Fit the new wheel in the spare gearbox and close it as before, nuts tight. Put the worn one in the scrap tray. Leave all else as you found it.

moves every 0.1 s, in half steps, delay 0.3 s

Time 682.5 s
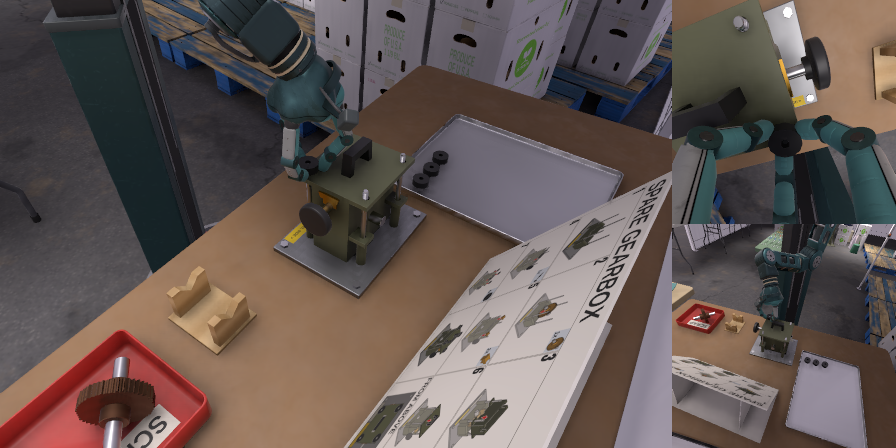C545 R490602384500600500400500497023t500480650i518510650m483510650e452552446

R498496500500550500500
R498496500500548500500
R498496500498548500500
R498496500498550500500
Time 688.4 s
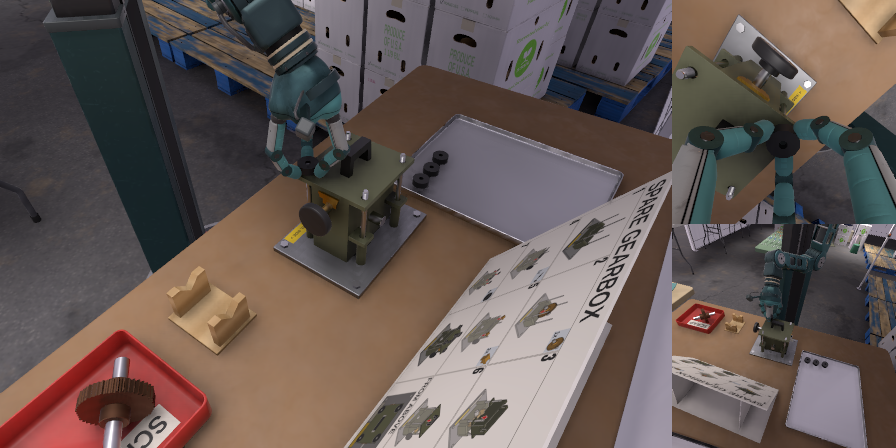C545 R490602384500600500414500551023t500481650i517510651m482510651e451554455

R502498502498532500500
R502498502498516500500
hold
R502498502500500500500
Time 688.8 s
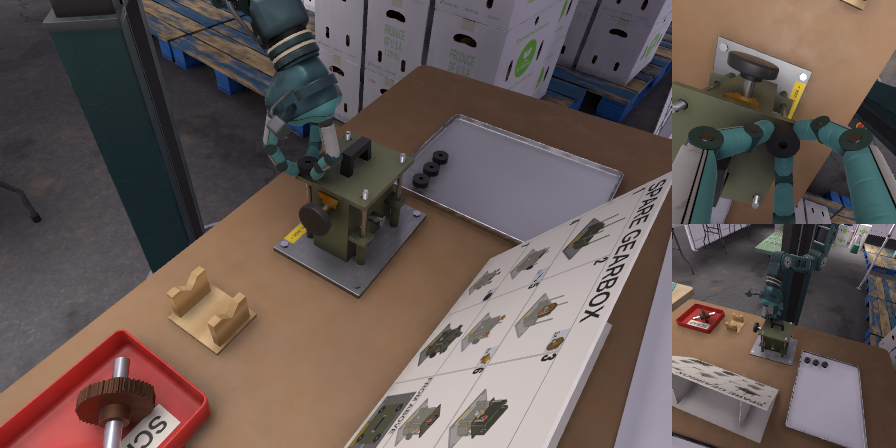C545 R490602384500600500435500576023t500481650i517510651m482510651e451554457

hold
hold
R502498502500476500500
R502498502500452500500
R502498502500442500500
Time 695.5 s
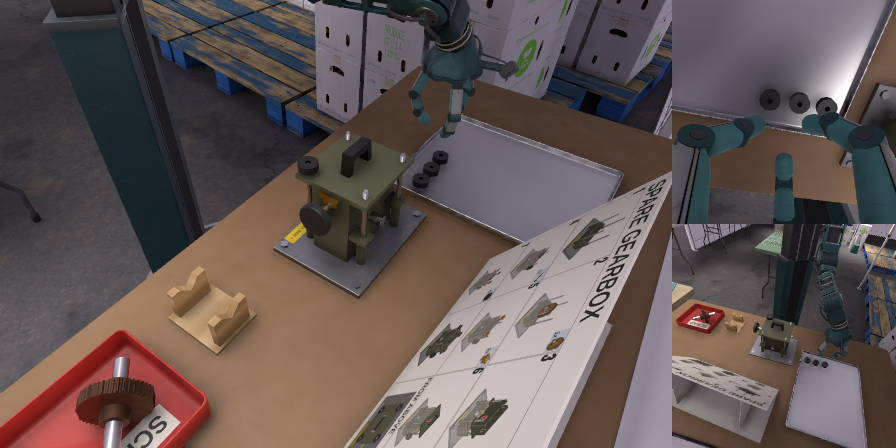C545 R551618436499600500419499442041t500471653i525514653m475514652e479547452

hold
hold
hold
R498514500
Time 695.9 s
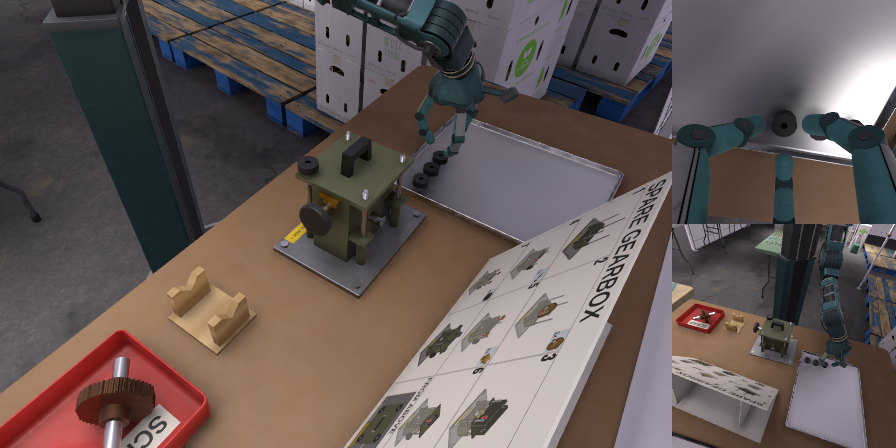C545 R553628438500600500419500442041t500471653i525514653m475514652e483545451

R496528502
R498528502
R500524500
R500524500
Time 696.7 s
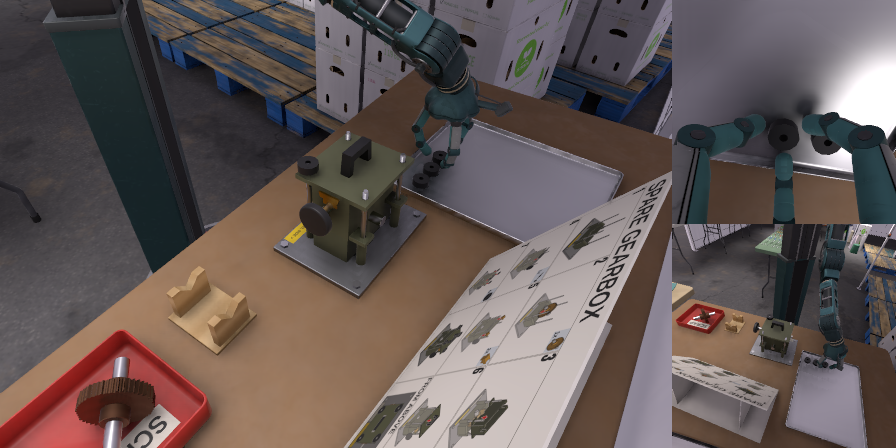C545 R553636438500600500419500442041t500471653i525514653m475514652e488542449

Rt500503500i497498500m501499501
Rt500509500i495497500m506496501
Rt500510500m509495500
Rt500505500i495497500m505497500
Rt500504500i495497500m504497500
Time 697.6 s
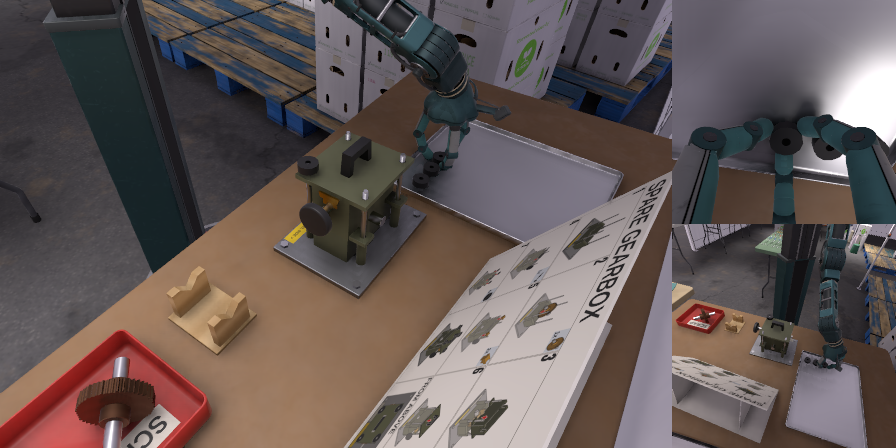C545 R553637438500600500419500442027t500479653i520512654m481511653e488542449

Rt500515492i479488488m520488488
Rt500516492i478487487m521488487
Rm522487487
Ri477487486
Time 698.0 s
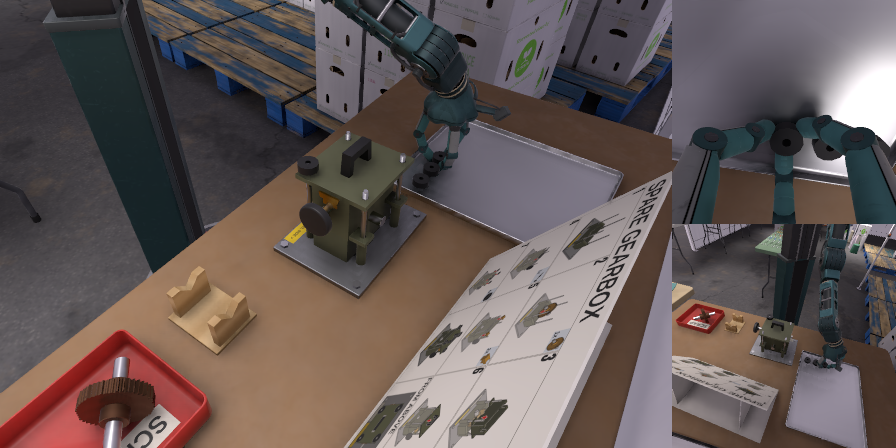C545 R553637438500600500419500442024t500481652i519511652m483510652e488542449

R500498500t500517492
R500482500
R498464502
R496454500
R490450495t500518491i475486485m524487486
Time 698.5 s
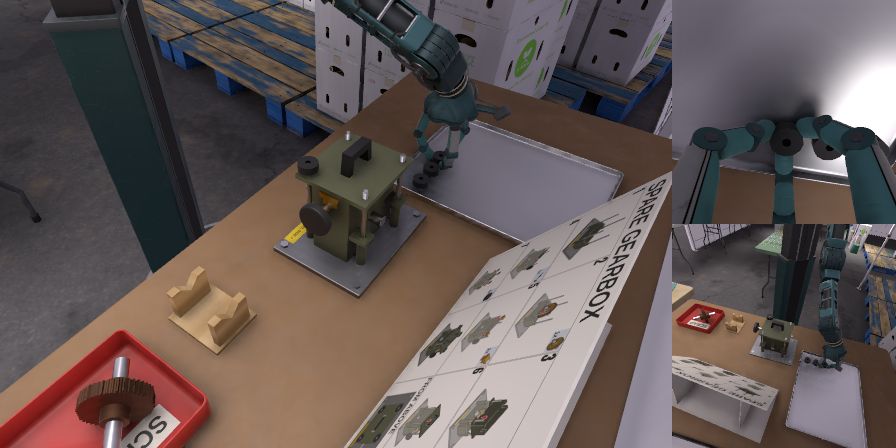C545 R553635438500600500419500442024t500481652i519511652m483510652e487543450

R481440485500504500500t500520489i472484482m526485483
R472432478500506502500t500523487i470483479m529484480
R466426473500506502500i469482478m530483479
R462424471t500523487
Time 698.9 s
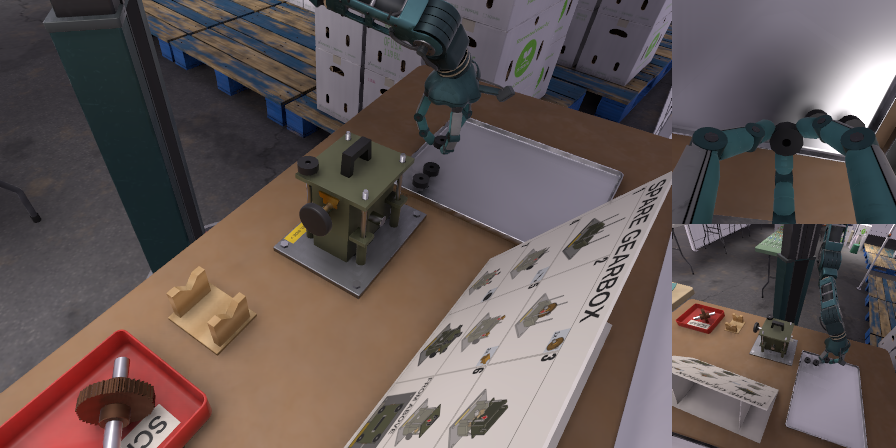C545 R551624436501600500418500443024t500481652i519511652m483510652e478547453

R457432469500504502500i468482477
R451440466500506502500
R441450460502506502500
R430458457500506500500
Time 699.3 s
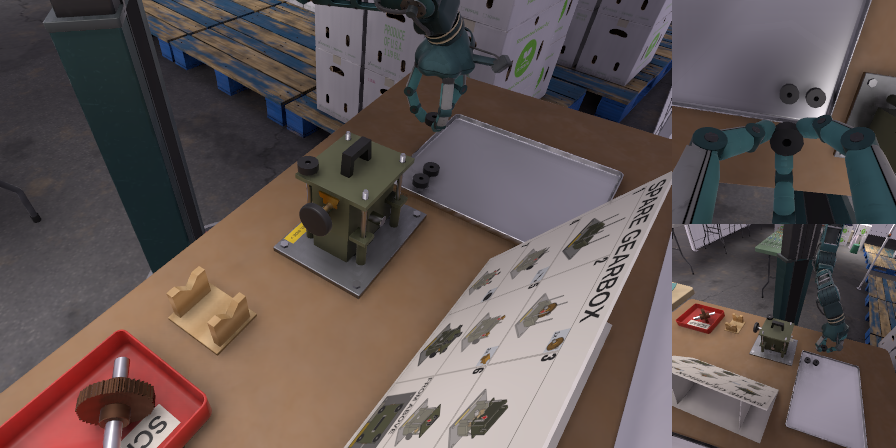C545 R542608430500600499416500446023t500482651i519511652m483510652e469551453

R426466458500506500500
R426468458500504502500
R431468459500504502500
R435472461500504502500
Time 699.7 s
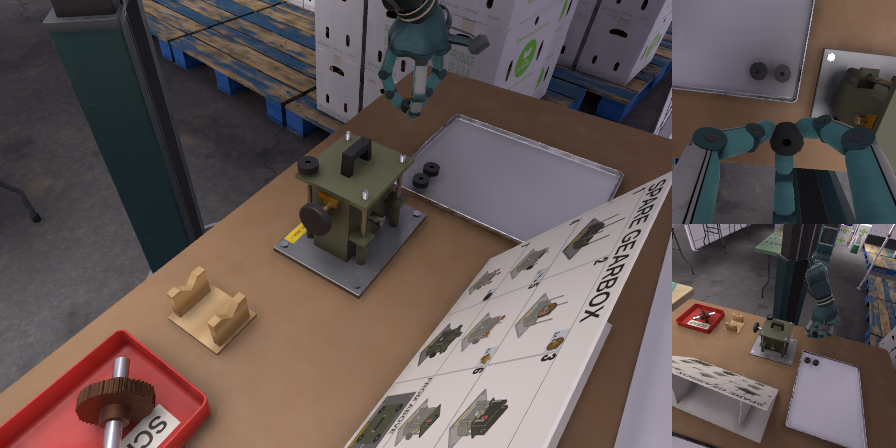C545 R527598421501600500414501450023t500482651i519511652m483510652e461553454

R443482460
R453492460
R459500461
R463504467
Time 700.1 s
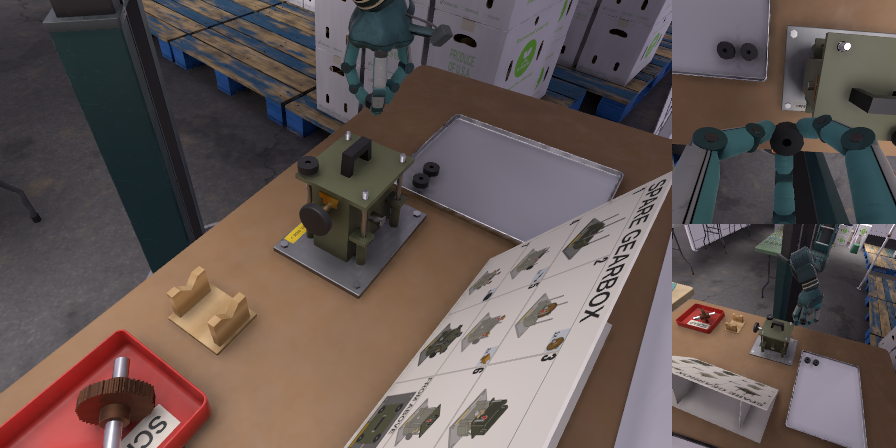C545 R513592413501600500412500452023t500482651i519511652m483510652e457553453

R478502480t500518491i474485483m524487485
Rt500516493i476486486m521489488
R500500500t500514493i474485485m519491489
Ri472484483m519491489
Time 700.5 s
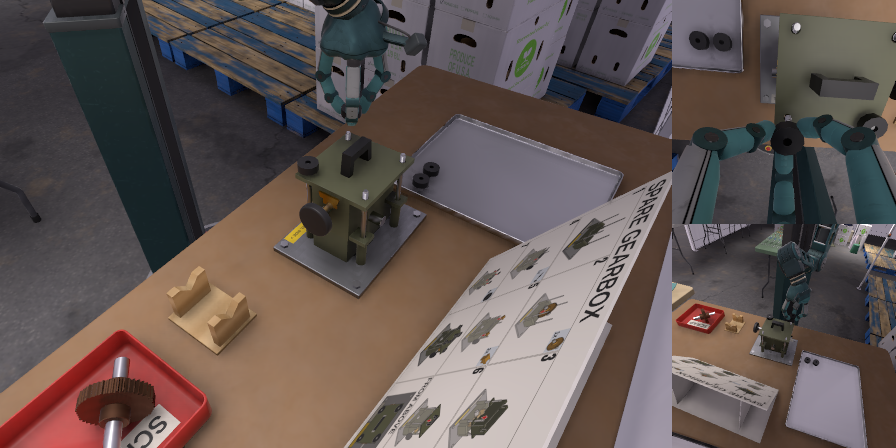C545 R505592406500600500412500452022t500483651i521512653m485509651e456553451

R500502502m519491489
R498510504500496500500m519492490
R498518506500492500500m519492490
R498518506500490500500m519492490
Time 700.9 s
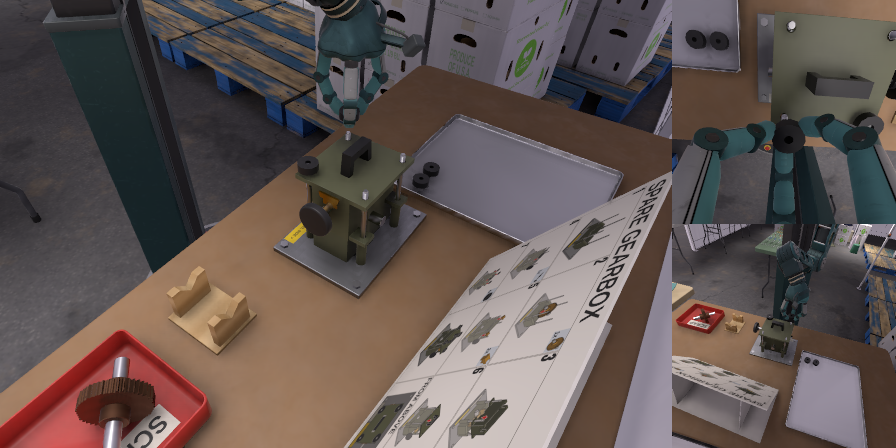C545 R505592406500600500412500452023t500483651i521512653m485509651e456553451

R500516504500490500500m520492490
R500516504500492500500m520492490
R500514502500494500500t501514493m520493490
R500508500500496500500t501514493m520493489
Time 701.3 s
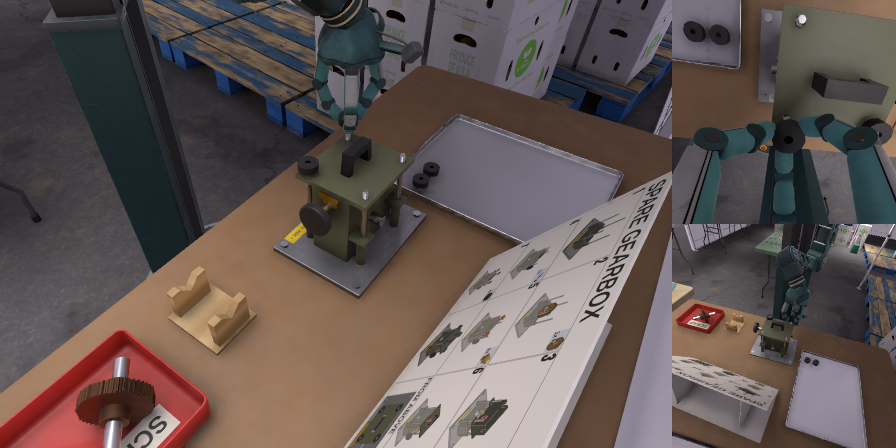C545 R505596407500600500416500446023t500483651i521512653m485509651e455553452

Rt501514493i473484483m519494490
Rt501514493i473484483m519494490
Rt501513493i473484483m519494490
R500500500t501513493i473484483m519495490
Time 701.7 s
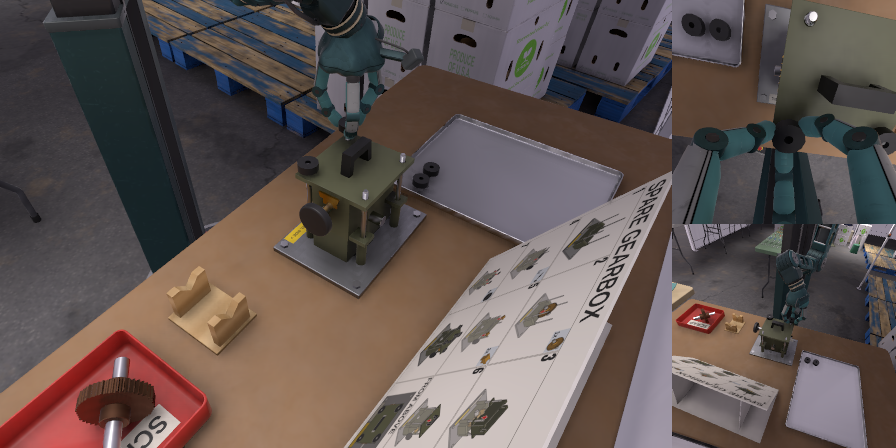C545 R505598407500600500418500443023t500483651i521512653m485509651e456553452

R500506500t501513493i473484483m519495490
R500510502t501514493i472483482m520495490
R498512502t501514493i472483482m520495490
R500512502t501514493i471483482m520495490
R500508502t501517491i468481478m523493487
R500502504t501519490i466479475m526491485
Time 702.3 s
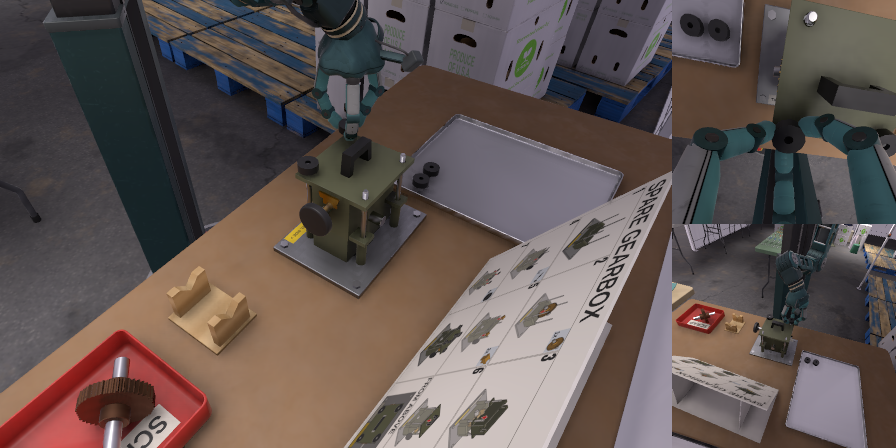C545 R505599407500600500418500443023t500483651i521512653m485509651e455553452

Rt501521488i464478473m528490482
Rt501521488i465479475m528490482
R500502504502502500500t501521489i465479475m528490483
R500504504502514500500t501521489i465479475m528490483
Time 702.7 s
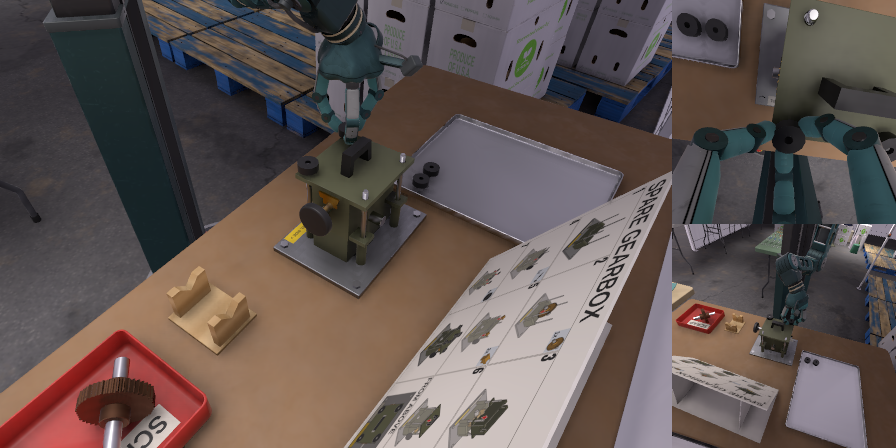C545 R505600407500600499418500443022t500483651i521512652m485509651e455553452

R502506504500528500500t501520489i465479475m528491483
R502506502500536500500t501520488m528491483
R502506502502536500500t501520488i465479474m528491483
R502506502502536500500t501520489m528491484
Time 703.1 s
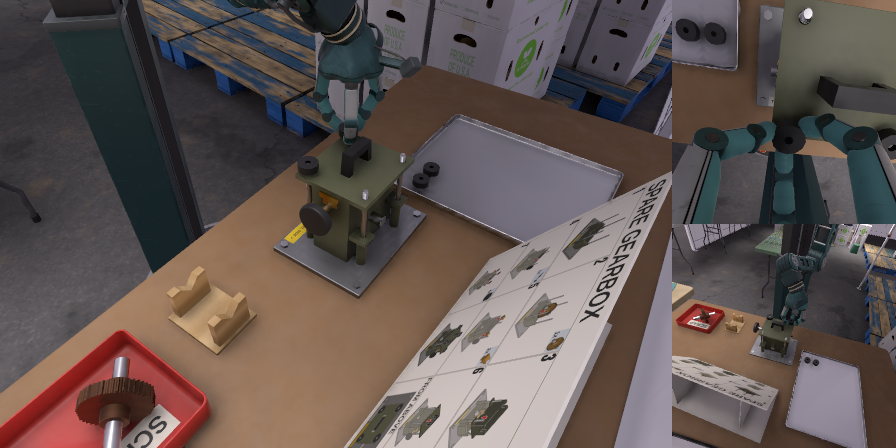C545 R505600407500600499412500453022t500483651i521512652m485509651e454553454

R502506502502538500500t501520489i465479474m528491483
R502506500500538500500t501520489i465479474m528492483
R502506500500536500500t501520489i465479474m528492484
R502506500500536500500t502520489i465479474m527492484
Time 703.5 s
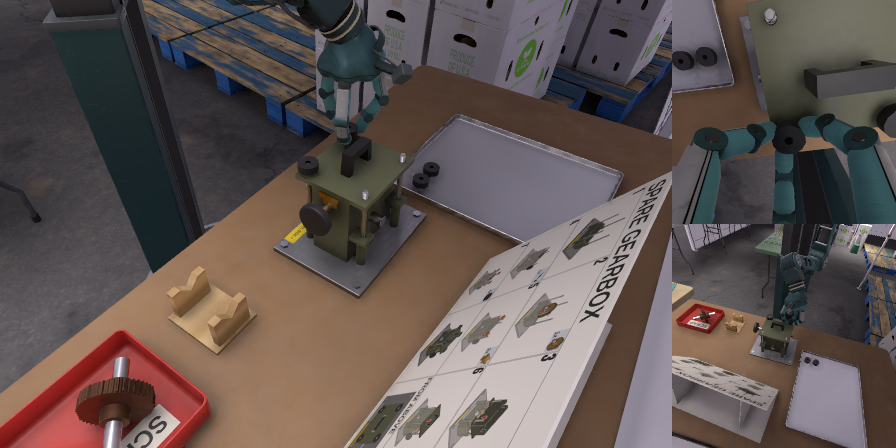C545 R505600407500600500402500479022t500483651i521512652m485509651e452554457

R502506500502536500500t502520489i465479474m527492484
R500506500502538500500t502519489i465479474m527492484
R500506500500538500500t502519489i465479474m527493484
R500506500500536500500t502520489i465479474m527493484
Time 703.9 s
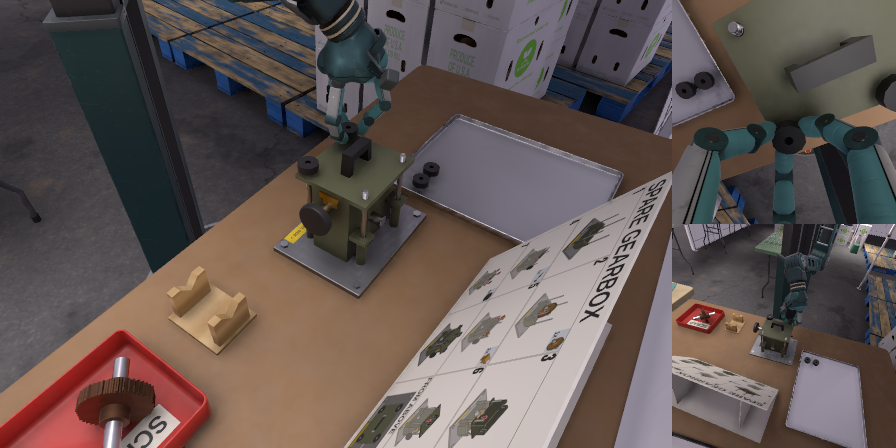C545 R506600406500600500400500505022t500483651i521512652m485509651e450555461

R500506500500536500500t502519489i465479474m527493484
R500506498500538500500t502519489i465479474m527493485
R500504498500538500500t502519489i465479474m527493485
R500504498500536500500t502519490i465479474m527493485
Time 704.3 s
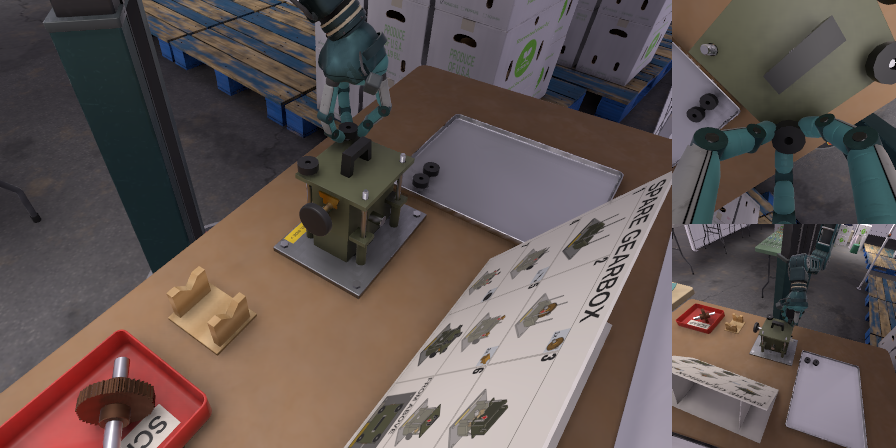C545 R506600406500600499405500533022t500483651i521512652m485509651e449555463

R502506498500534500500t502519490i465479474m527494485
R500506498500522500500t502519490i465479474m527494485
Rt502519490i465479474m527494486
Rt502519490i465479474m527494486
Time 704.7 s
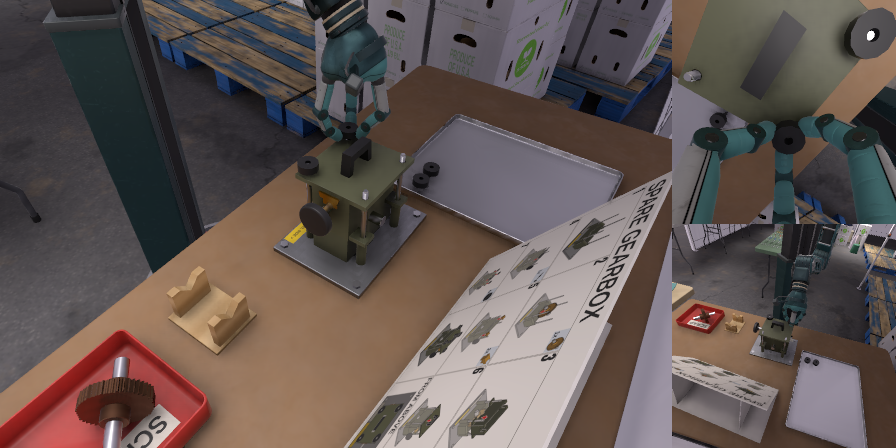C545 R506601406500600499418500557022t500483651i521512652m485509651e448555464

Rt502519490i465479474m527494486
Rt501515493i472483482m521496490
Rt500505498i490494496m507498497
Rt500499500i500500501m499500500
Rt500499500i501500500
Rt500498500i501501500m499501500
Rt500498500i501501499m499501500
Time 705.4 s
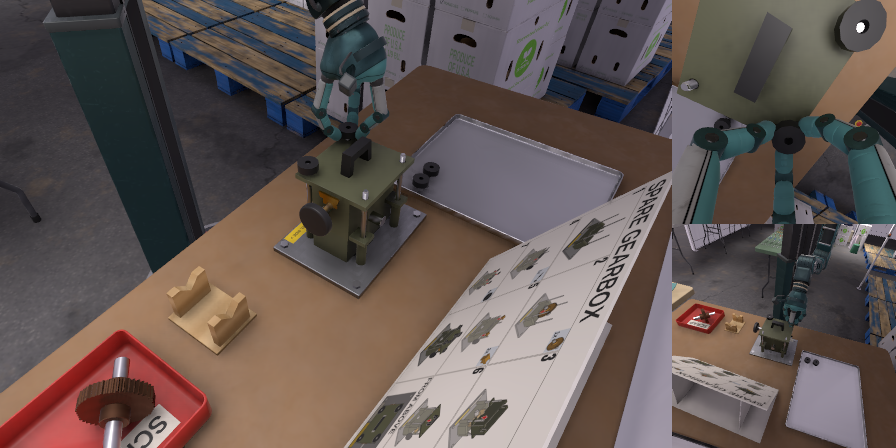C545 R506600406500600499419501559025t500482651i522513652m484509651e448555465

R500500500t500493500i504502499m494503500
Rt500490501i507504500m490506501
Rt500491501i505503500
Ri502501501
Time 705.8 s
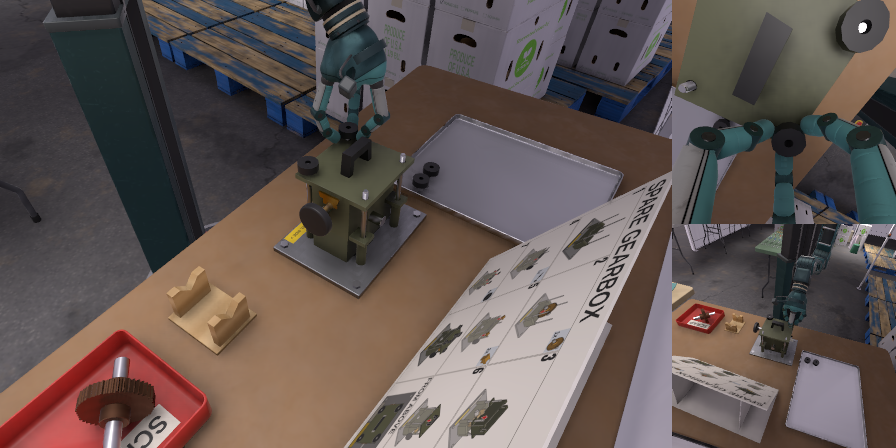C545 R506601406500600499420500559031t500479651i524514652m481511651e448555465

R500500500500498500500t500497500i499499500m498501500
R496498498500486500500
R492496497502470500500t500499500
R494496496502442500500
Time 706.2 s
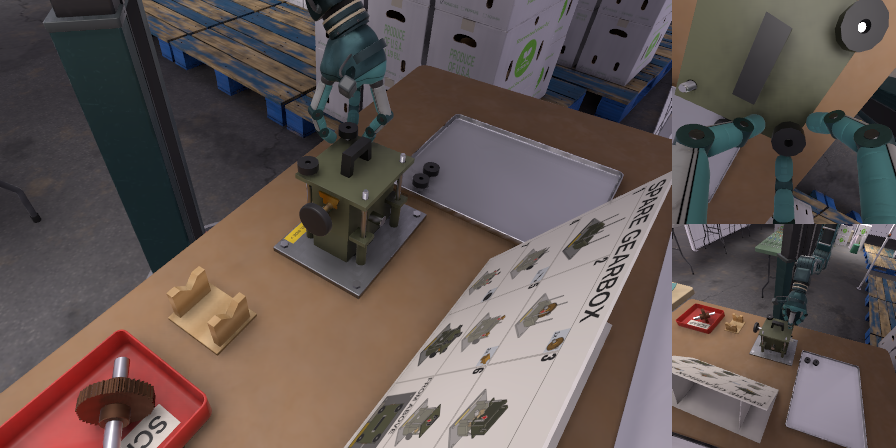C545 R506601406500600499419500559046t500470652i529516653m473516652e448555465

R498500498500416500500
R500502498500404500500
R500500498500402500500
R502500498500404500500
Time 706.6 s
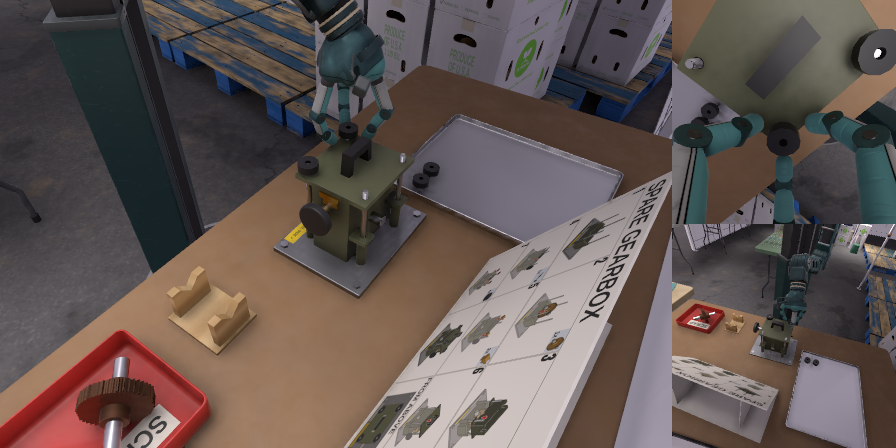C545 R505601406500600500402500521046t500469652i528516652m473516652e450555462

R502500498500410500500
R502500500502444500500
hold
R500500500500498500500
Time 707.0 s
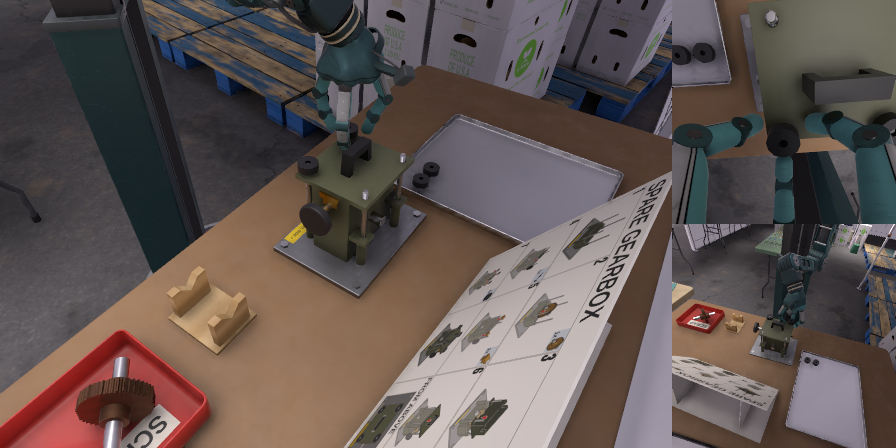C545 R505601405500600499413500451046t500469652i528516652m473516652e455553452

hold
hold
hold
Rt500505500i496497500m504497500
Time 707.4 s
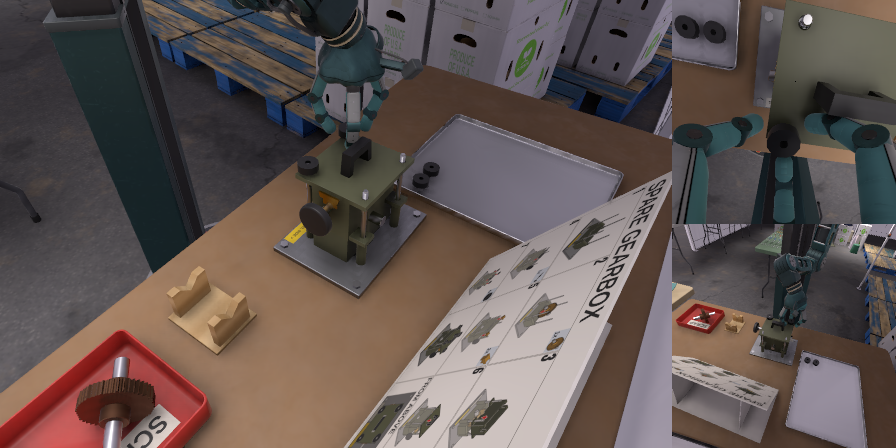C545 R505601405500600500418500443046t500469652i527516652m473516652e456553451

Rt500511500i491495500m509495500
Rt500511500i490494500m510494500
Rt500502499i496498499m504498499
Rt500510495i486492493m514492493
Rt500519490i476486485m525486485
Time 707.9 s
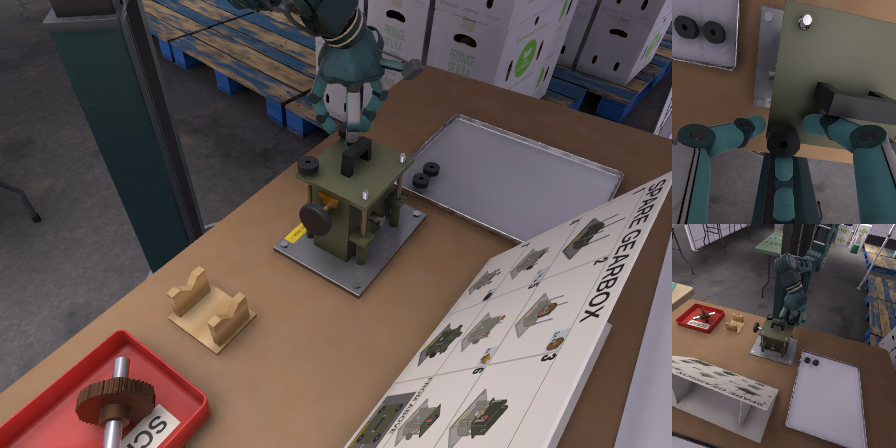C545 R505601405500600500418500443033t500476652i522513652m478513652e456553451

R500498500t500522490i473485483m527484483
Rt500516493i479488488m522487487
R498498500500508500500
R498500500500524500500
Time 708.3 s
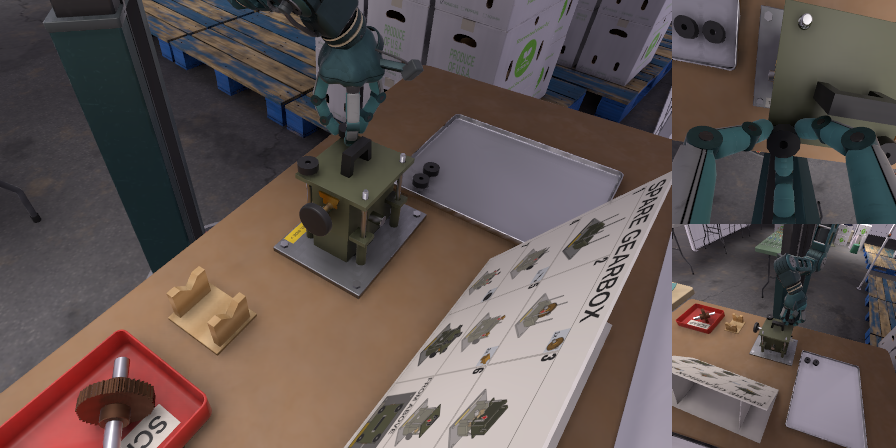C545 R505601405500600500418500443024t500480651i517510651m482511651e456553451

R498500500500542500500
R498500500500558500500
R498500500500568500500t500517492i478488487m524487486
R498500500498572500500t500519490i475486484m526485483
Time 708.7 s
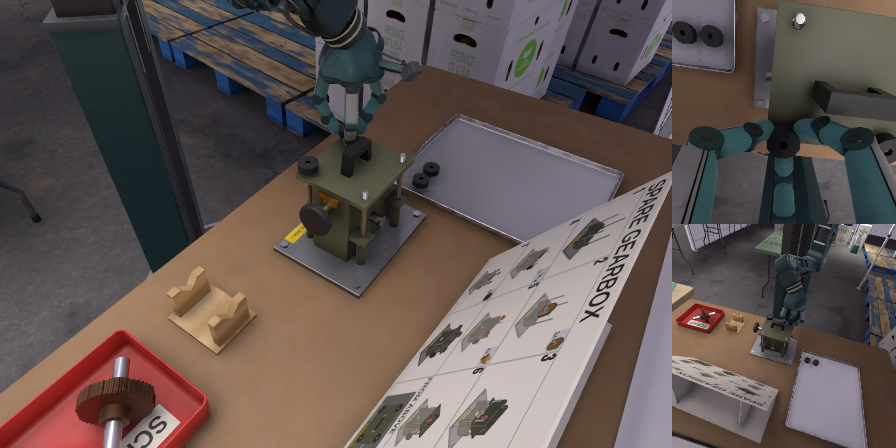C545 R505601405500600500411500454024t500480651i517510651m481511651e454553453

R500500500498572500500t500517492i478488487m524487486
R500500500500572500500t500519490i476486484m526485483
R500500500500572500500t500518491i477487486m525486484
R500500500500572500500t500515493i480489488m522487487
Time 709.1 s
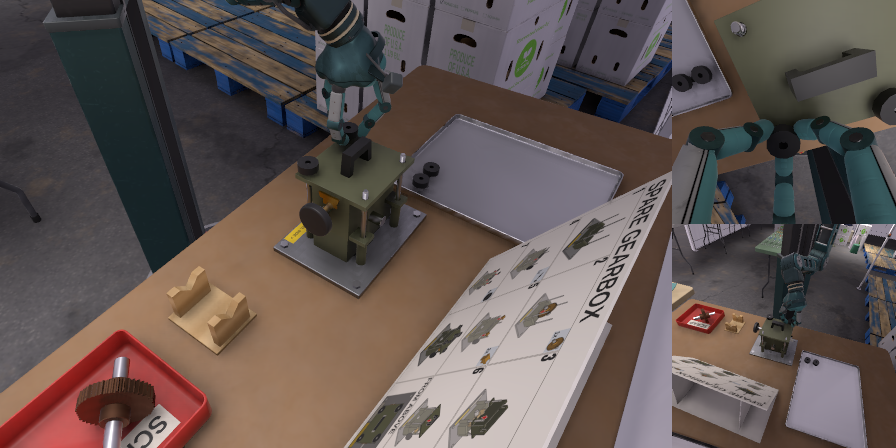C545 R505601405500600500400500504024t500480651i517510651m481511651e450555461

R500500500498554500500t500516492i478488487m524486486
R502500500498526500500t500519490i475487484m527485483
Rt500515493i480489488m522487487
Rt500516492i478489487m524487486
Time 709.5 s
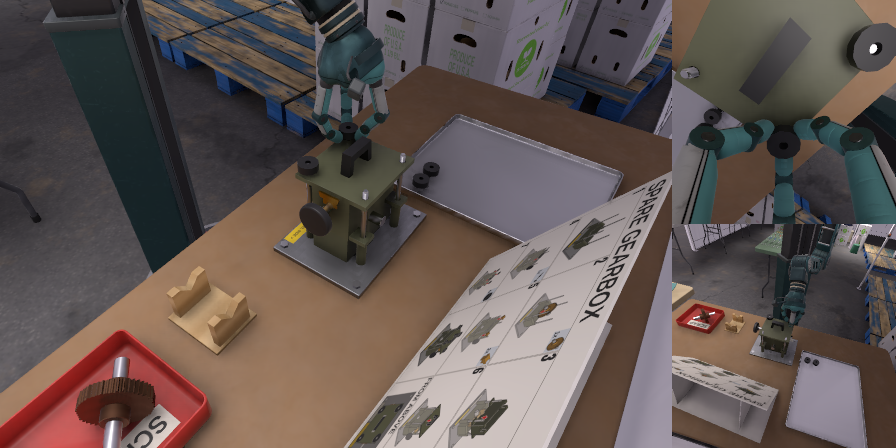C545 R505601405500600500416500554024t500480651i517510651m481511651e448555465

Rt500519490i475487484m527485483
Rt500510496i487493494m514492493
Rt500499500i499500500m501500500
Ri501500500m499500500
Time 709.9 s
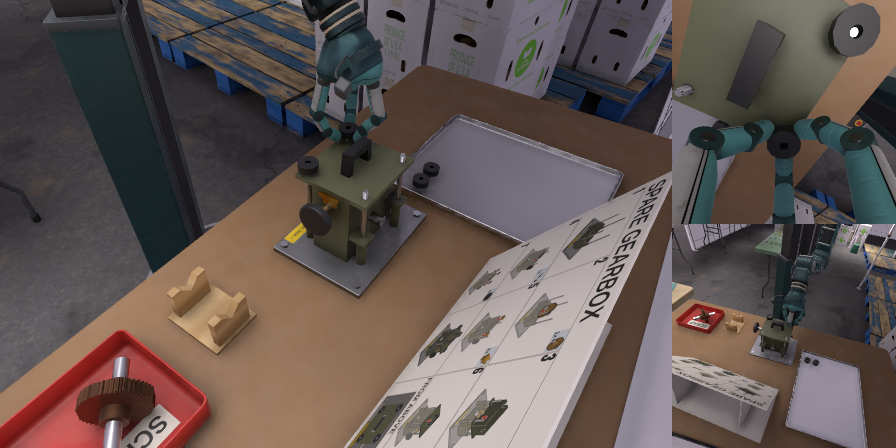C545 R505601405500600500420500560025t500480651i517510651m481511652e448555465

Rt500498500i501501500m499501500
Rt500498500i501501500m499501500
Rt500497500i502501500m498501500
Rt500493501i507504500m494503500
Rt500493501i507504500
hold
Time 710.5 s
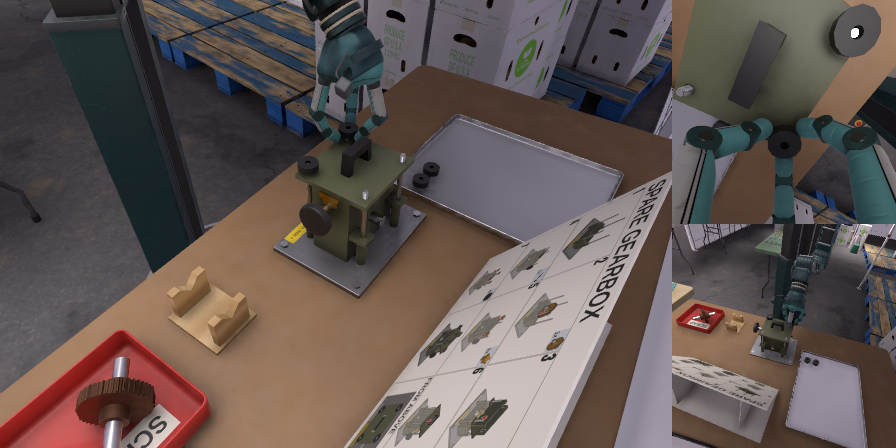C545 R505601405500600500420500560030t500478651i520511652m479512652e448555465

Rt500497500
R498500500500492500500t500498500
R498500502500480500500
R498500502500456500500
